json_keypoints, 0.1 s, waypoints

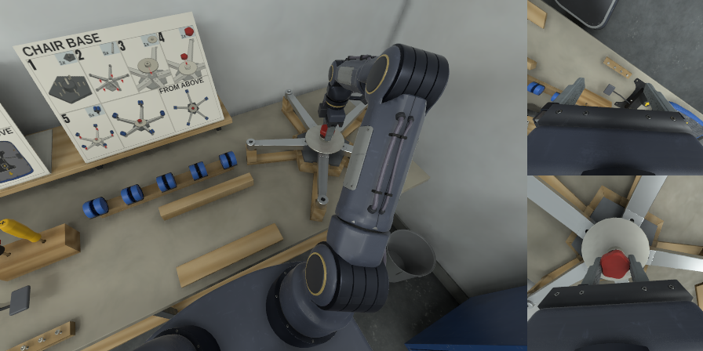R 491 -492 901, 0 0 -100, -91 41 0, 47. L 228 423 1084, 0 0 -100, -48 88 0, 110. Base. Camera 37 -31 1509, 51 -24 -82, -43 -90 0
{"right": {"points": [490.3, -491.8, 1021.2, 521.1, -505.6, 901.2, 460.0, -478.1, 901.1]}, "left": {"points": [227.7, 423.3, 1203.5, 196.8, 480.4, 1083.5, 259.5, 366.5, 1083.6]}, "base": [0.0, 0.0, 0.000]}

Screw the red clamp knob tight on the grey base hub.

{"right": {"points": [489.6, -492.3, 1020.8, 500.7, -518.9, 900.8, 478.6, -466.0, 900.7]}, "left": {"points": [227.5, 423.8, 1202.7, 196.7, 481.1, 1082.7, 257.9, 366.4, 1082.7]}, "base": [0.2, -0.1, -0.001]}
